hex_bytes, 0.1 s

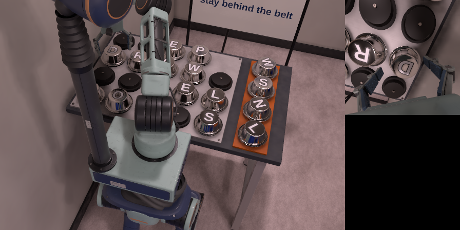R -236 1072 1259, 0 100 0, -95 1 -31, 126. Base. Camera 1127, 2 77 64, 100 -3 0

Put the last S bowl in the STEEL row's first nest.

8AE6F57BC800800800166800800800
